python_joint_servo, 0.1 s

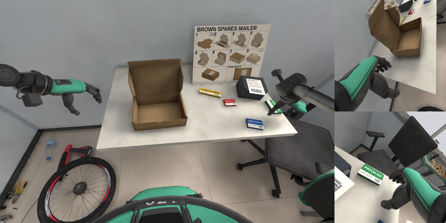R joints 26 70 -33 88 34 -90 108, 427 -576 43, 0 -2 -100, -10 -100 2, 70, tips 15 4 124, 21 90 126, 4 89 125, -12 90 122, -27 91 109. L joints 17 57 -6 115 76 -74 -22, 453 266 151, 0 0 -100, -67 74 0, 70, tips 15 -4 124, 21 -90 125, 4 -89 125, -13 -90 122, -27 -90 109. Torso joints 270. Base. Head -5 48. Camera 120 -7 535, 59 -6 -80, -9 -100 1
right.servo_j([0.450, 1.219, -0.569, 1.538, 0.602, -1.568, 1.891])
right.gripper.move(0.070)
right.move_thumb(0.015, 0.004, 0.124)
right.move_index(0.021, 0.090, 0.126)
right.move_middle(0.004, 0.089, 0.125)
right.move_ring(-0.012, 0.090, 0.122)
right.move_little(-0.027, 0.091, 0.109)
left.servo_j([0.290, 0.997, -0.111, 2.001, 1.330, -1.291, -0.392])
left.gripper.move(0.070)
left.move_thumb(0.015, -0.004, 0.124)
left.move_index(0.021, -0.090, 0.125)
left.move_middle(0.004, -0.089, 0.125)
left.move_ring(-0.013, -0.090, 0.122)
left.move_little(-0.027, -0.090, 0.109)
torso.move(0.270)
base.move(0.000, 0.000, 0.000)
head.move(-0.087, 0.836)

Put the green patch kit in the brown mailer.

right.servo_j([0.447, 1.222, -0.568, 1.541, 0.605, -1.567, 1.892])
right.gripper.move(0.071)
right.move_little(-0.028, 0.092, 0.108)
left.move_thumb(0.015, -0.005, 0.124)
left.move_index(0.021, -0.089, 0.126)
left.move_little(-0.027, -0.091, 0.108)
